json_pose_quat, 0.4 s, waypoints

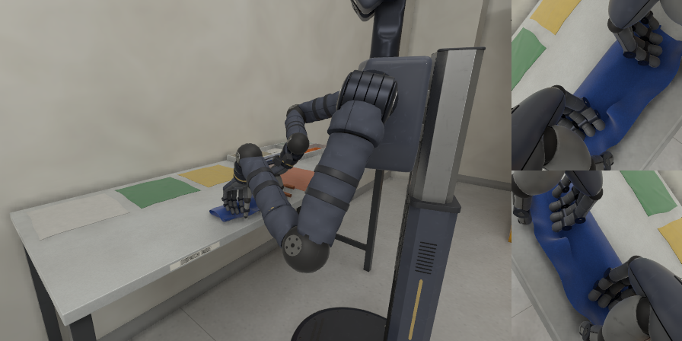R 362 -8 820, -11 -2 -99, 99 13 -11, 26, tips 15 26 125, 21 68 125, 4 67 125, -13 68 122, -28 70 109. L 414 119 818, -8 7 -99, -77 63 10, 27, tips 15 -26 124, 21 -67 125, 4 -68 126, -12 -68 122, -28 -70 109. Base. Camera 31 875 1211, 39 -87 -29, -91 -41 0
{"right": {"position": [0.362, -0.008, 0.820], "rotation": [0.034, -0.658, -0.752, 0.041], "gripper": 0.026, "thumb": [0.015, 0.026, 0.125], "index": [0.021, 0.068, 0.125], "middle": [0.004, 0.067, 0.125], "ring": [-0.013, 0.068, 0.122], "little": [-0.028, 0.070, 0.109]}, "left": {"position": [0.414, 0.119, 0.818], "rotation": [0.022, 0.425, -0.904, -0.047], "gripper": 0.027, "thumb": [0.015, -0.026, 0.124], "index": [0.021, -0.067, 0.125], "middle": [0.004, -0.068, 0.126], "ring": [-0.012, -0.068, 0.122], "little": [-0.028, -0.070, 0.109]}, "base": [0.000, 0.000, 0.000]}

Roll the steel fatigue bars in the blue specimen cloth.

{"right": {"position": [0.348, -0.003, 0.820], "little": [-0.028, 0.069, 0.110]}, "left": {"position": [0.399, 0.125, 0.818], "rotation": [0.023, 0.425, -0.904, -0.047], "thumb": [0.015, -0.025, 0.124], "index": [0.021, -0.068, 0.126], "middle": [0.004, -0.068, 0.125], "ring": [-0.012, -0.068, 0.121]}}
